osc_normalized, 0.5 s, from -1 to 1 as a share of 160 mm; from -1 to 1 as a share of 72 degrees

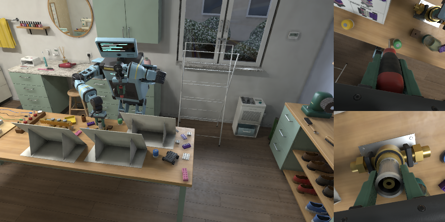R 545 -9 108, 0 0 -100, 9 -100 0, 37. L 405 135 353, -1 0 -100, 21 -98 0, 29. Base. Camera 1727 797 1057, -84 -18 -52, -23 97 3

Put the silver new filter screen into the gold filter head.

[0.000, 0.001, 0.023, 0.000, 0.000, 0.000, -0.03, 0.000, 0.000, 0.000, 0.000, 0.000, 0.000, 1.00, 0.000, 0.000, 0.000]
